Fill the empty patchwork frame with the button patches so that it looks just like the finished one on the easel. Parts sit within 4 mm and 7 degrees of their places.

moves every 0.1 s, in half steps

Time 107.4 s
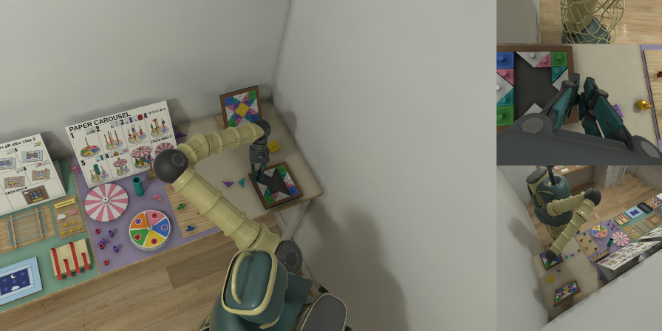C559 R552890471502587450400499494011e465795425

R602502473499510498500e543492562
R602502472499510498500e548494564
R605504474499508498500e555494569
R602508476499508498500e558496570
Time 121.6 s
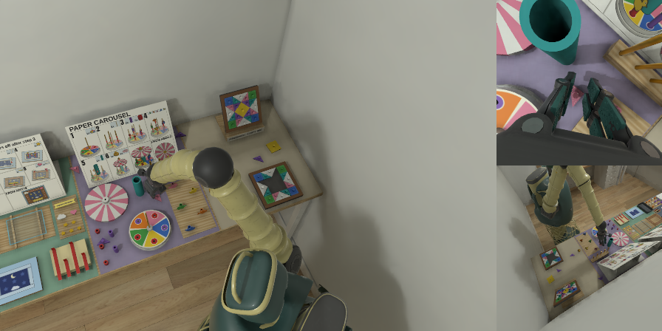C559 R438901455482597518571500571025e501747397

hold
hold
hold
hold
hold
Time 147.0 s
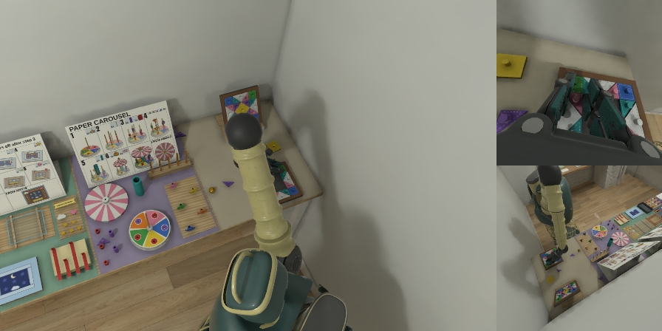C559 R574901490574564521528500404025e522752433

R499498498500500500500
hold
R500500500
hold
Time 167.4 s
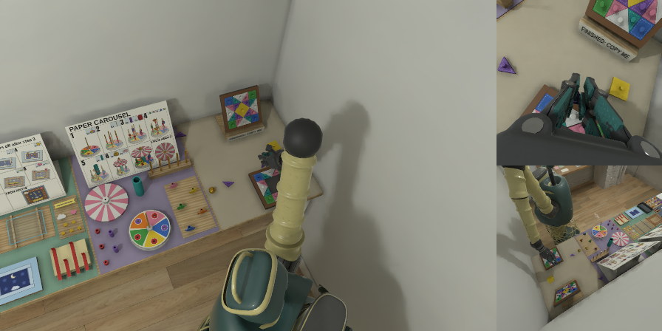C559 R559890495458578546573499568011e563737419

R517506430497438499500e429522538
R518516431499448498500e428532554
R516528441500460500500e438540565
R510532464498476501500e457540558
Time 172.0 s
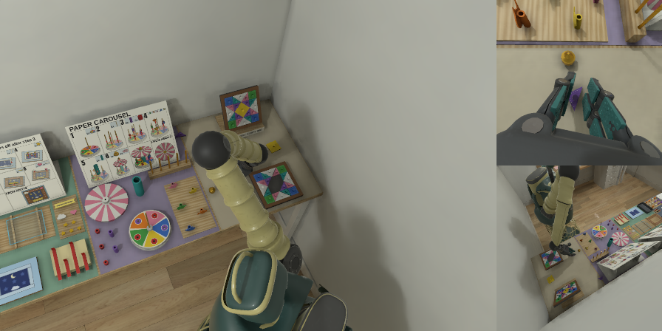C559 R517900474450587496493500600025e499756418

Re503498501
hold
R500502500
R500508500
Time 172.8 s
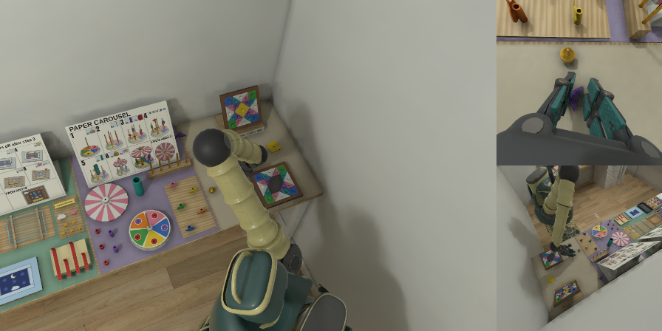C559 R517903475450587496492500600025e499757421

R499504498
hold
R500500500
R500498500500500500475
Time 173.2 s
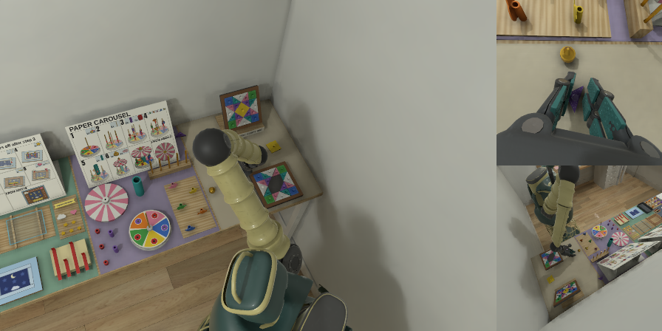C559 R517904474450587496492500600025e499758421

hold
hold
hold
hold
hold
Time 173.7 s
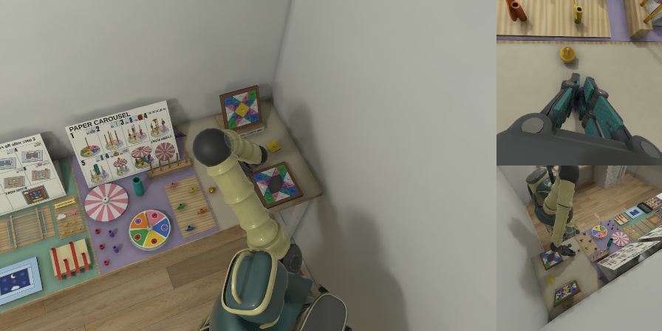C559 R517903474450587496492500600010e499758421

R499486498
R503470496
R515452495500504500500
R533444495500510500500
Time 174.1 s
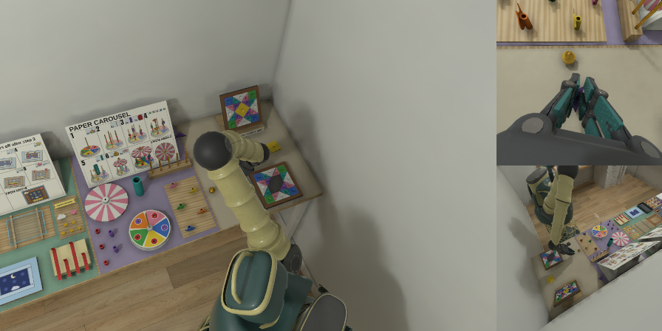C559 R519896474450587498495500600010e500754416

R560454491500514500500
R584472486500518500500
R596488488500520500500
R598498487499520498500
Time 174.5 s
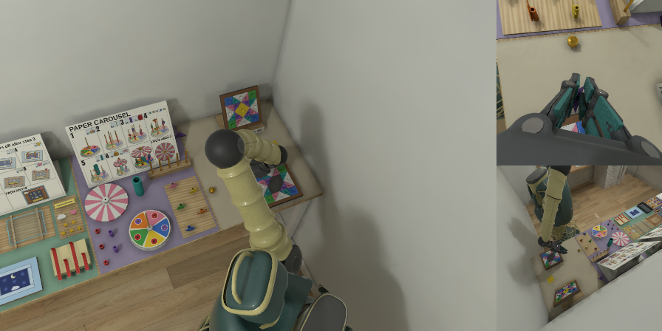C559 R535890472450586504507500600010e508749415

R597498485499520498500
R594498484499518498500
R595502486499518498500e558492534
R592510485499518498500
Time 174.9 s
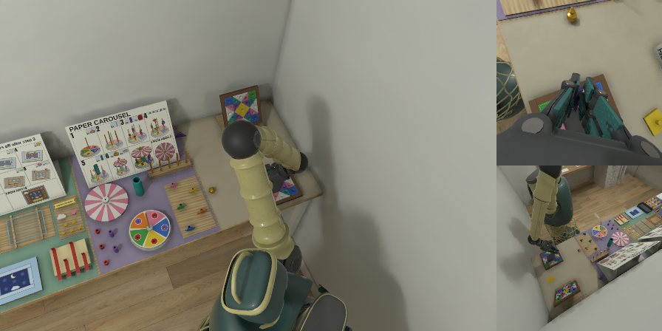C559 R558890468451586512523500597010e520747422

R576520488499516498500
R554528492499510498500
R529530495499506498500
R512524497
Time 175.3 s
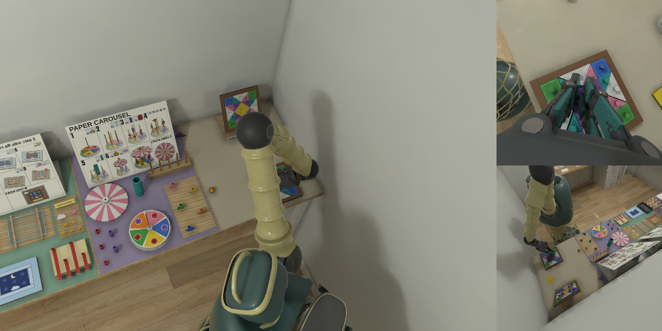C559 R568896467452587514530500596010e530748431

R504512498
hold
hold
hold
R498504501500502500500
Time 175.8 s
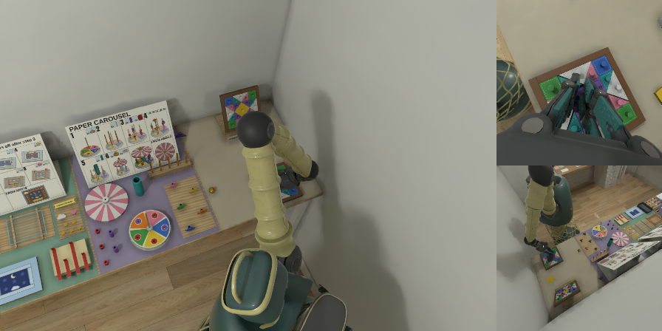C559 R568897467452587515530500595010e531749433

R497508504500504500500
R499510503
R500508500
R499506498
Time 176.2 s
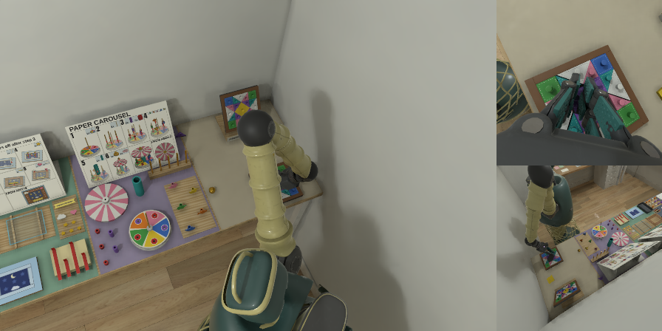C559 R568899467453587515531500595010e532750435

R497506499
hold
hold
hold
hold
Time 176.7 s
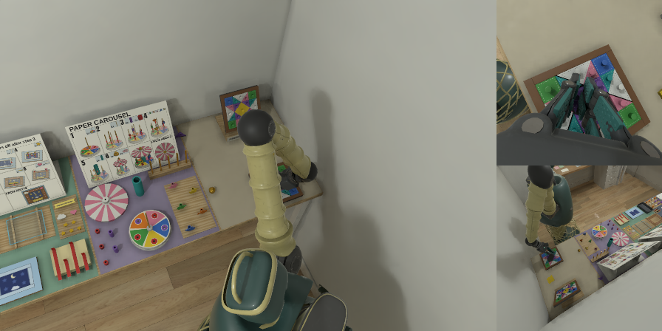C559 R568900467453587515531500595010e532750436

R501500497498498501500
R501500497496498502500
R500502496496500502500
R499502494496500502500
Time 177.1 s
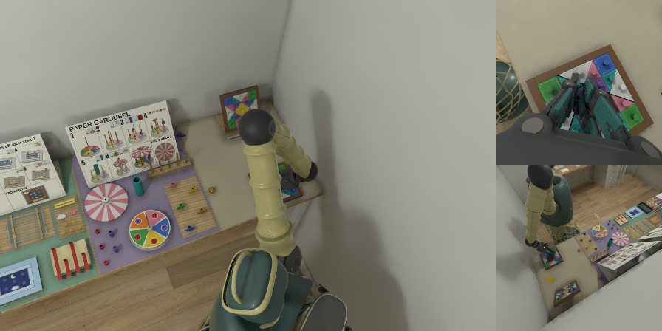C559 R568900467452587513531503595010e532750436

R500502496
R501502497500500500515
R500502500500500500509
hold
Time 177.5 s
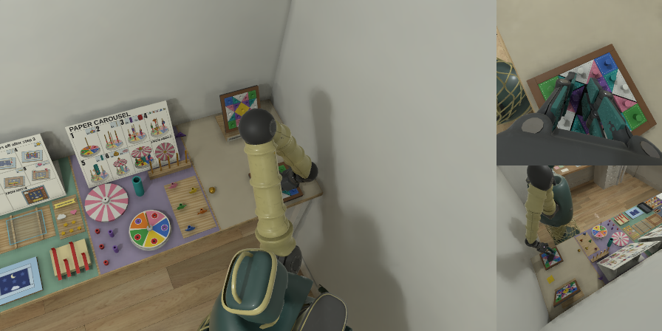C559 R568901466451586512530504595020e533751437

hold
R499498498
hold
hold
hold
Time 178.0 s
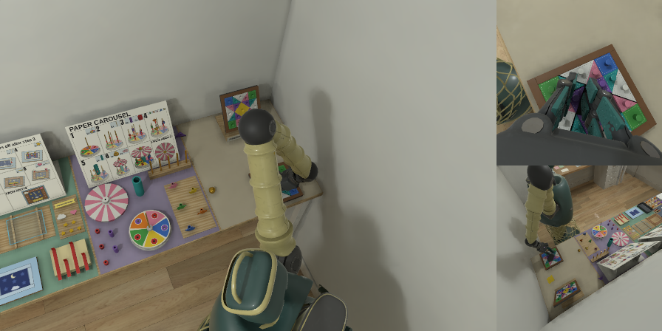C559 R568900466451586512530504595020e533751437

R500486500
R496470502499500498505
R482456509497498499500
R462452523498494501500
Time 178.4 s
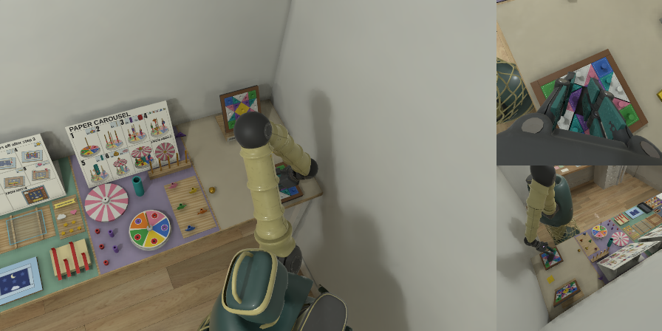C559 R566895467452587511530504595025e528749431

R440466537500492500500
R423482548500492500500e450502469
R412492553501492502500
R412496553501492502500
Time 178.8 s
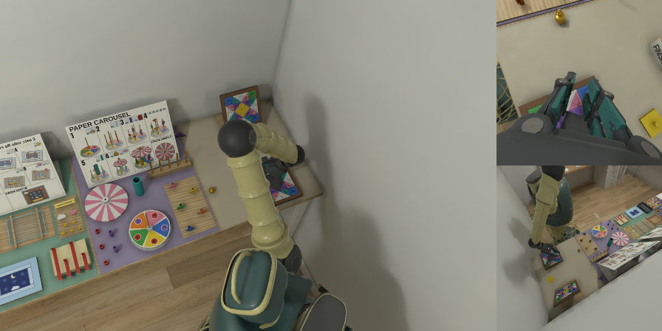C559 R551890477451587508524505597025e516749424

R410500554503492501500
R409500555503492501500
R413500555503490501500
R417500557505490502500
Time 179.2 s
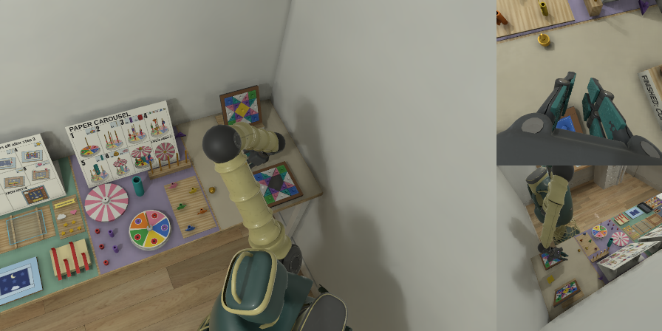C559 R532890489451587505517504598025e505754422

R417500557505490502500
R415498558504490500500
R417500557504490500500e473520504
R416500556505492502500
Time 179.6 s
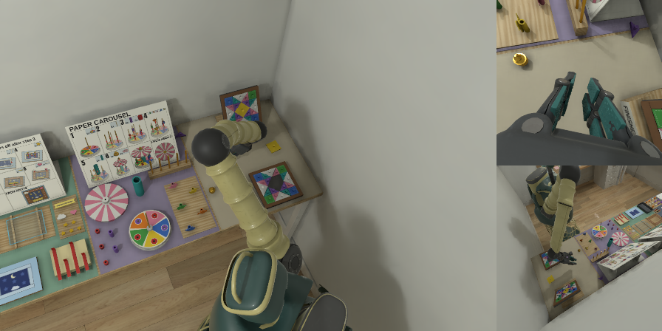C559 R513890502451587504509501600025e498759422

R416500556504492503500
R413500555503490501500
R412498557501490502500
R415496558501490502500
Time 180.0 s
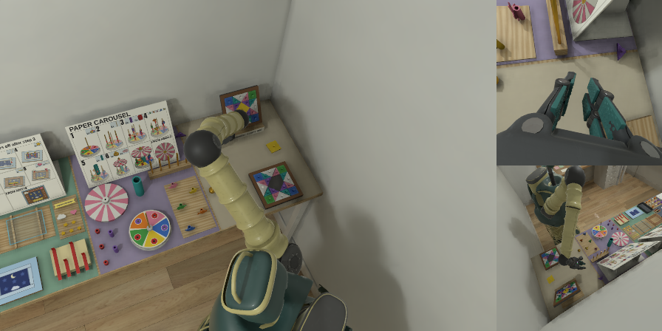C559 R494890514450587501502500600025e491765424

R418496557501490502500
R417498553503492501500
R415498554503492501500
R415498554501492502500
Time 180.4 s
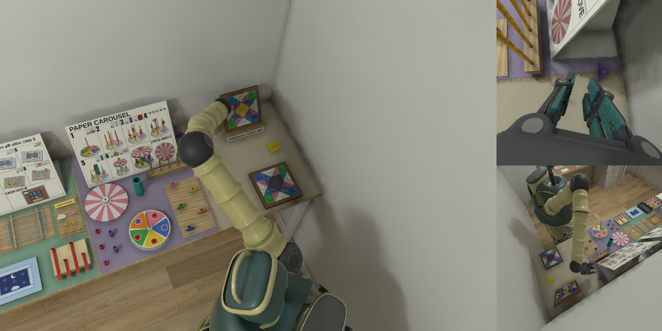C559 R476889526451587497494500600025e485773429

R417504553501492502500e486538531
R420514551501494502500e488542535
R439528540501494502500
R461540525
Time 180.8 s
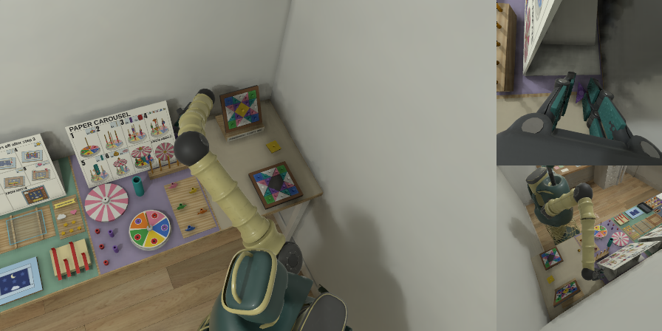C559 R459893536451587494488501599025e482783435

R484536512
R495524504503500501500
R500512500
R500502500501500502500
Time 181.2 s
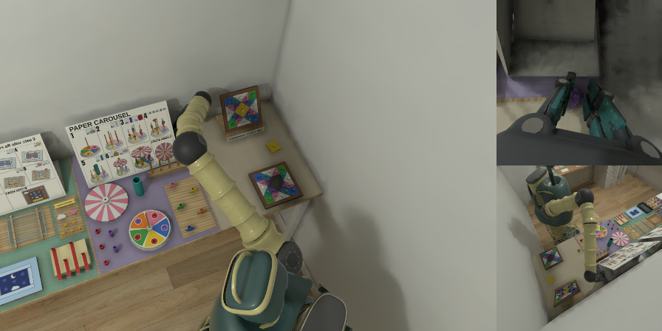C559 R457899538451587494488500599025e480787438

hold
hold
R498510501
R499518503
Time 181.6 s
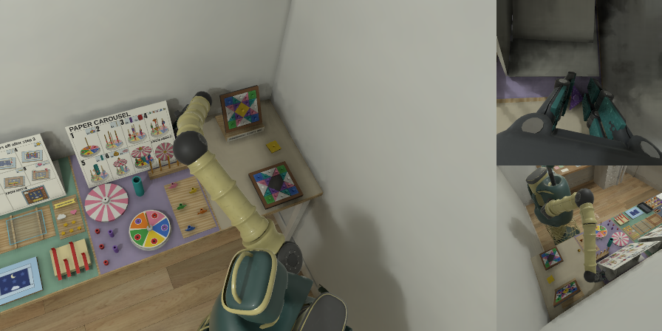C559 R457900538450587494488500599025e481787439

R499520503
R500514500
R501508497
hold
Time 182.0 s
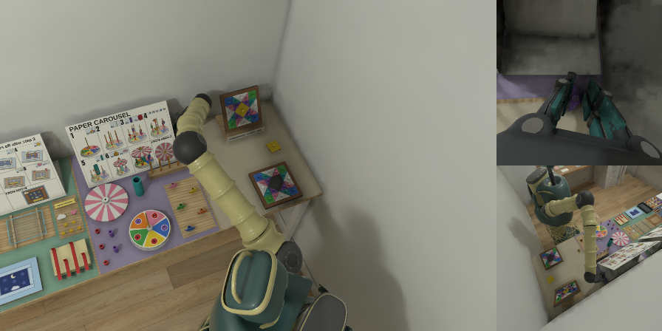C559 R456903538450587494488500599025e480789440

hold
R500500500500500500476
R500500500
hold
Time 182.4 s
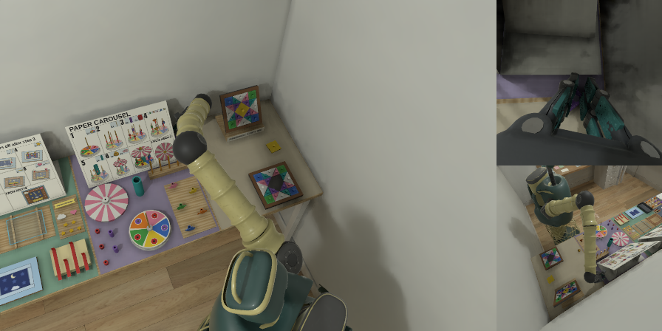C559 R456903538450587494488500599015e480789440

hold
R500500500
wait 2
R502486499
R504470498
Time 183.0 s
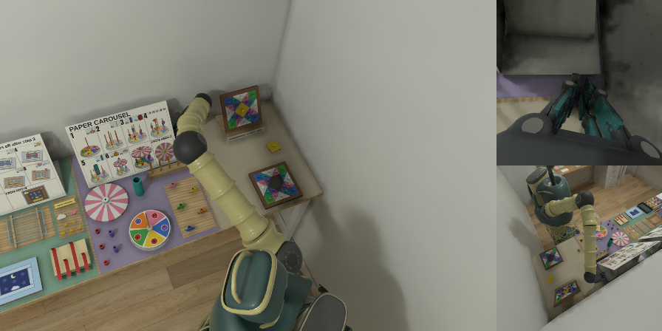C559 R457902538450587494488500599010e481789440

R514450491500502500500
R530442484500506500500
R557450471500510500500
R583468460500512500500e526446472
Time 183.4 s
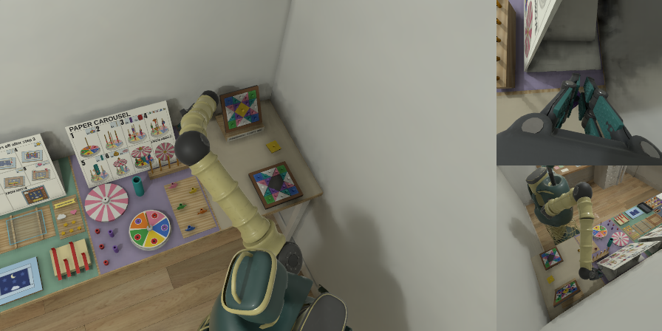C559 R466891534450586497494499600010e483780434

R597484456500512500500e531448476
R600494455499512498500e528458480
R601500456499512498500
R601500456499514498500
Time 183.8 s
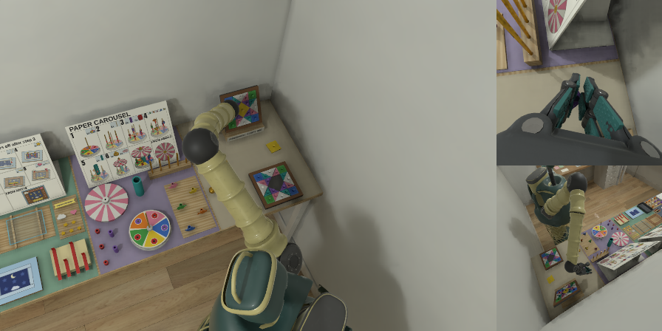C559 R488890524449586503504499600010e490770430

R603500455499514498500
R603500455499514498500
R601498456499514498500
R602496454499516498500
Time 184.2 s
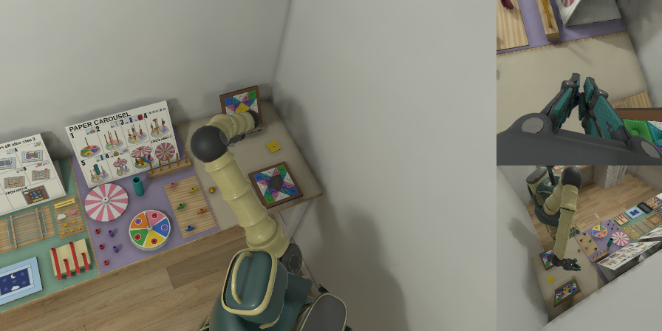C559 R510890515450586508515499599010e497763428

R601496452497516499500
R598500451497514499500e541472503
R598502451499514498500
R601502452499514498500
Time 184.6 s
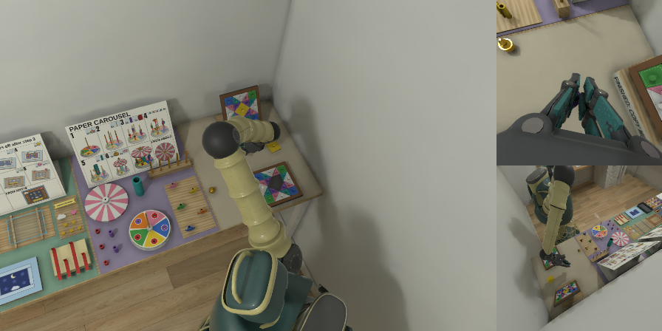C559 R532889504452586514527499596010e506757427

R601502452499514498500
R599504453499514498500
R598506454499514498500
R598506454499514498500
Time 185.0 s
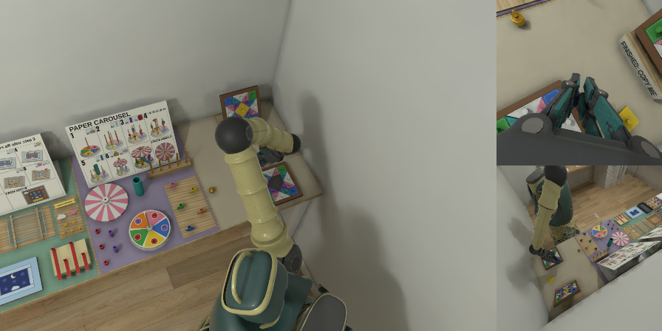C559 R551890495453586518536499593010e515753430

R599506453500512500500e559488521
R598510455500512500500e564492527
R579520465499510498500e553500532
R554530474498506496500
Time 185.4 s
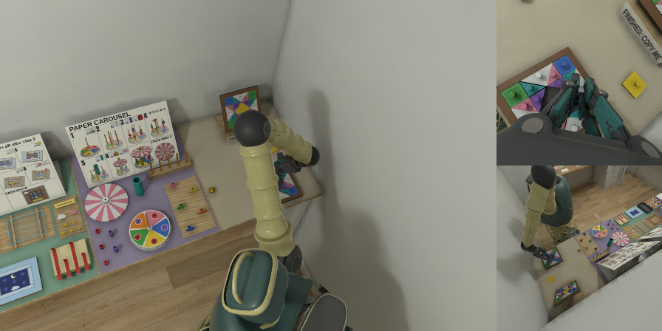C559 R572893485455586523544500590010e528751436

R528528489499504498500
R512522497
hold
R499502498
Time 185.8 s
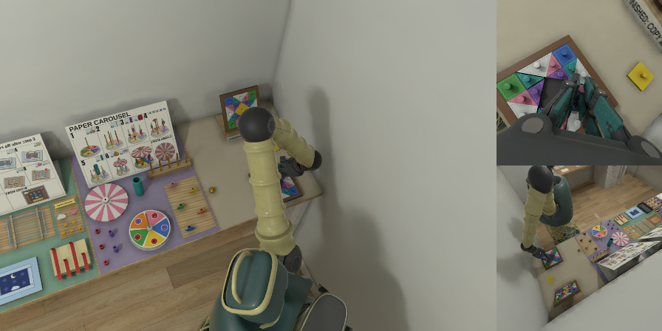C559 R575897484455586523545500589010e532753441

hold
hold
hold
R499504498
R499510498500502500500
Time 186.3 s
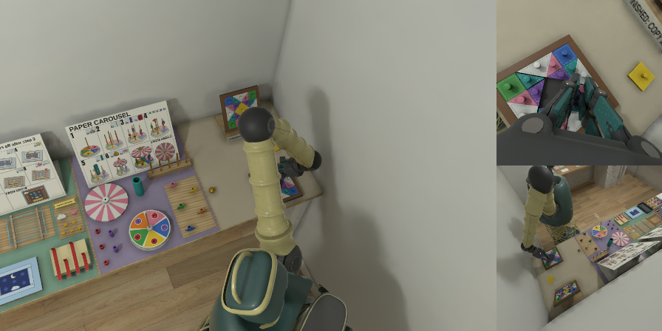C559 R575898484455586523545500589010e532753441

R498512501
R499510503
R501506502
R502504504
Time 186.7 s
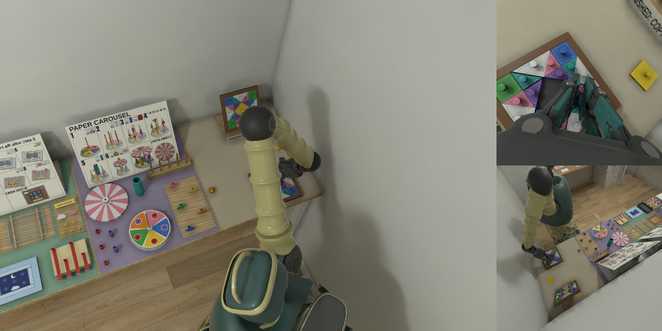C559 R575900484456586523546500589010e533754443

R502504504
R501504502500500500514
R500502500500500500509
hold
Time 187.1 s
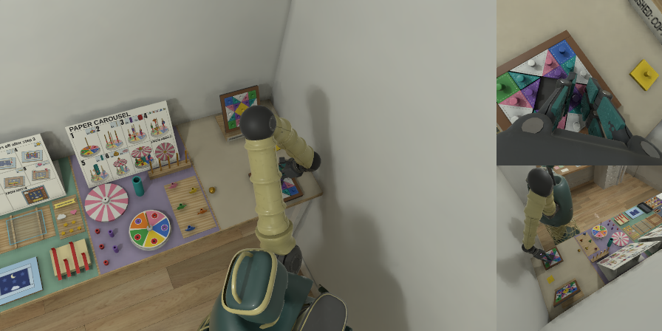C559 R575901485456587523546500589019e534755444

hold
hold
hold
R500484500
R499468503500502500505
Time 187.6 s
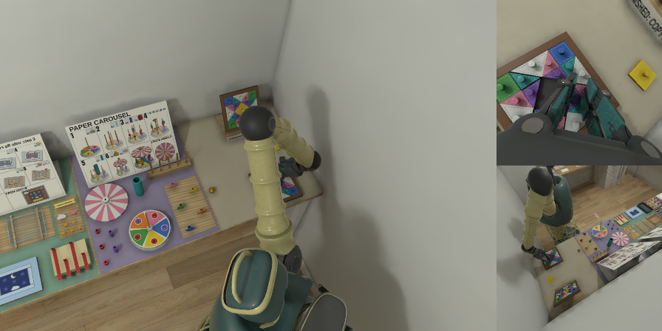C559 R575899485456586523546500589019e533754443

R498456519500506500500
R496454542500512500500
R495468573500520500500
R495484596500524500500
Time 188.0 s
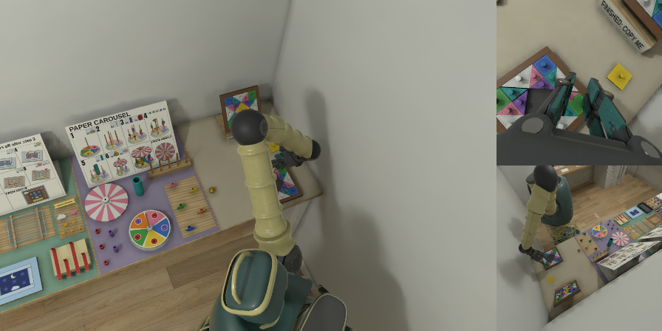C559 R574891497459587528556500583024e527754438

R493494607500528500500e481524520
R492500608500528500500
R493504605503528501500
R494512598503526501500
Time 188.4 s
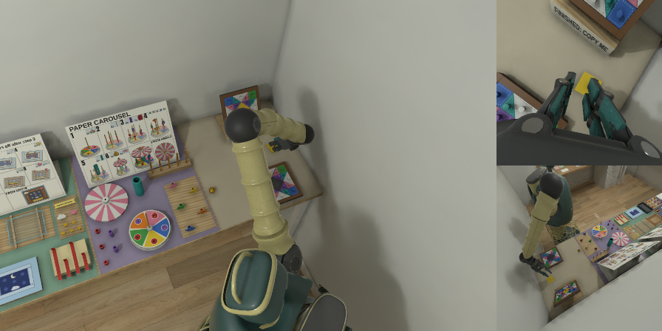C559 R573891520465587535572500570024e522760444

R495528573502522499500
R497540546502516499500
R500534522502510499500
R500522509
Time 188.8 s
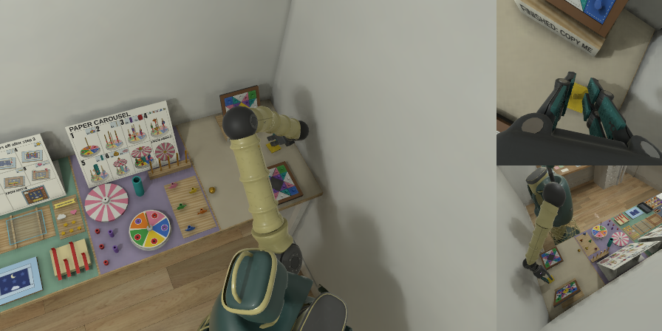C559 R572899530469587539578500562024e521767451

R500512500
hold
hold
hold
R497508499
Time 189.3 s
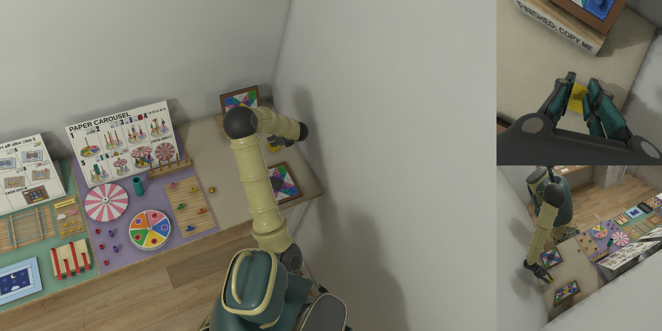C559 R572900530469587539578500562024e521768452

R498516501
R500516500
R500510500
R497504499
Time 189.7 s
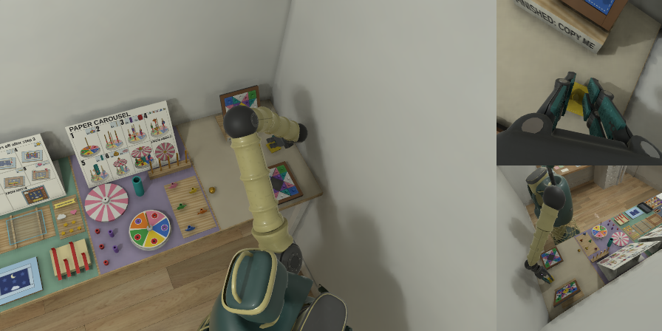C559 R572903530469587539578500562024e522769454

R497502499
hold
hold
R499498498500500500476
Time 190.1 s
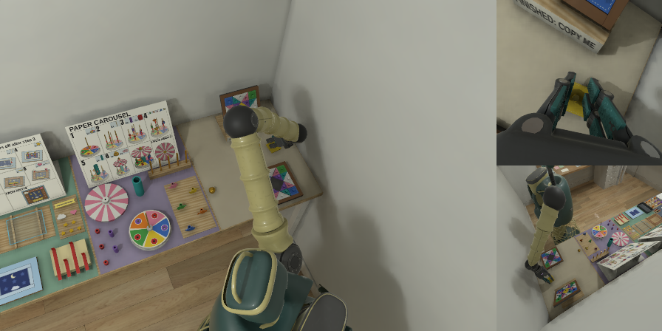C559 R572903530469587539578500562024e521769454

hold
hold
R500500500
hold
hold
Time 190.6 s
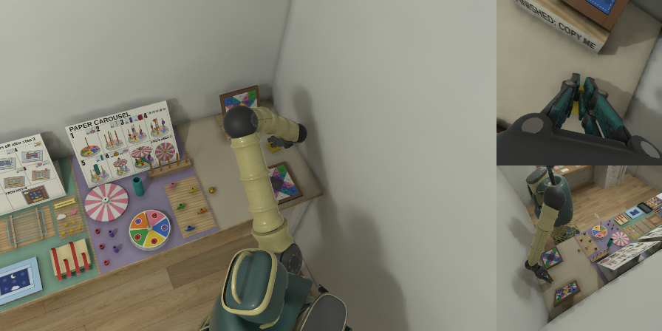C559 R572903530469587539578500562010e521769454

R500486500
R501470497
R500450482500492500500
R502442462500482500500
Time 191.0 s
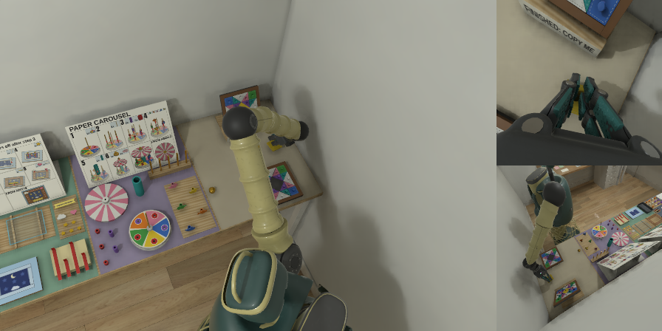C559 R572896528468587538576499565010e521766451

R502454435500474500500e517456461
R502472415500470500500
R501486404500466500500
R499494401498464501500
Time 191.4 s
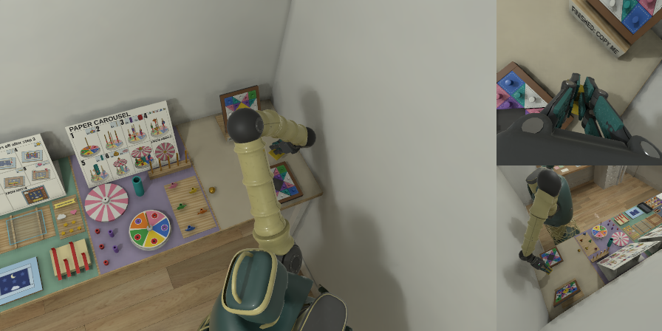C559 R572890509460587531559499581010e524758442

R497498400498464501500
R497498400498466501500
R498500397498466501500e520474473
R497504395498468501500e521476474
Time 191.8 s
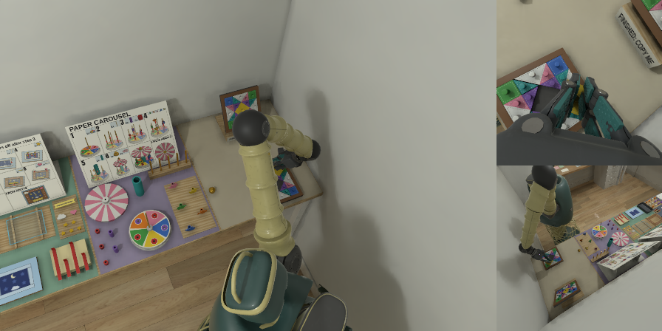C559 R572890487454586520537499593010e528752436

R498512412498474501500e517486485
R499518434497480499500e515494499
R500522462497486499500
R499522485
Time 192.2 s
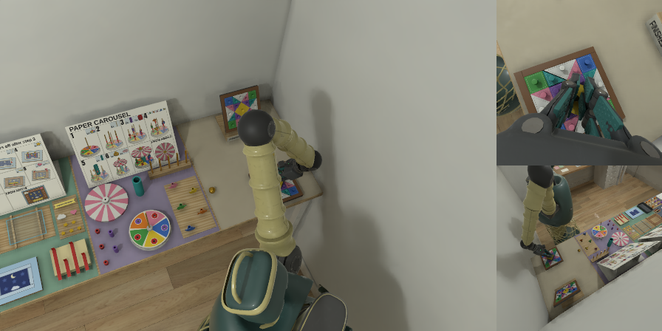C559 R571893476452586513525500597010e532750435

R500514496
hold
hold
R497502499
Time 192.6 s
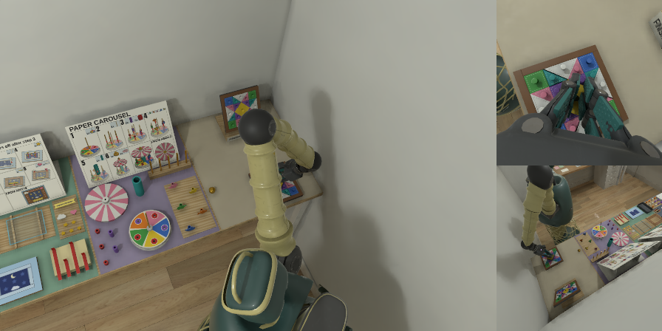C559 R571895475452587512525500597010e533750437

R496506500
R497510499
R499512498
R499510498
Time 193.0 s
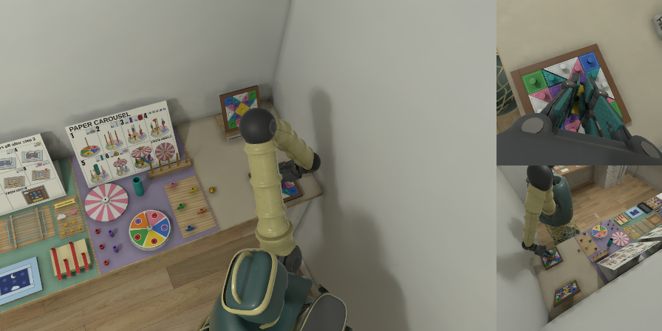C559 R571898475451587512525500597010e533751438

R500508500
hold
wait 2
R499500498
hold
